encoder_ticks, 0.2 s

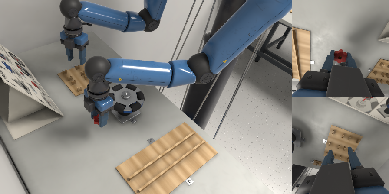R joints 16 3 108 0 -112 -46, 430 -318 141, 0 0 -100, 50 -86 0, 46. L joints -29 22 77 0 -98 32, 512 -20 110, 1 0 -100, 6 -100 0, 37. Torso joints 829. Base. Camera 795 452 796, -51 -48 -71, -76 64 11
2233,2083,3280,2047,779,1520,46,1721,2300,2920,2046,928,2414,37,829,0,0,2048

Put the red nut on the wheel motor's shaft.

2233,2082,3281,2047,779,1520,46,1698,2271,2999,2045,878,2540,28,829,0,0,2048
